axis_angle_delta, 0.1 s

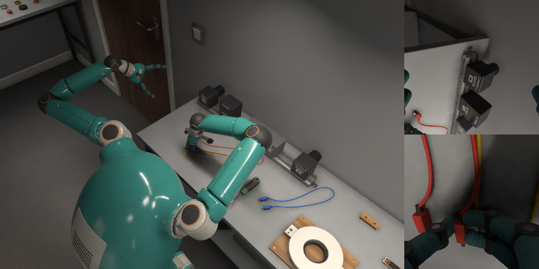R 391 148 19, 8 30 -95, -87 -44 -22, 5, tips 0 -23 147, 12 -1 139, -12 -1 139. L 438 441 192, 72 -25 -65, 69 13 71, 126, tips 0 75 145, 12 -74 147, -12 -74 147. Base. Camera -222 -583 1165, 45 49 -75, 73 -68 0

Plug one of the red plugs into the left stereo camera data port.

right position: 0.4 0.4 2.9; rotation: 0.39 0.65 -0.65 5.9; gripper: 0.0; thumb: 0.0 1.9 -0.7; index: 0.0 -1.3 -0.8; middle: 0.0 -1.2 -0.7
left position: 0.0 0.0 0.0
base: 0.0 0.0 0.0
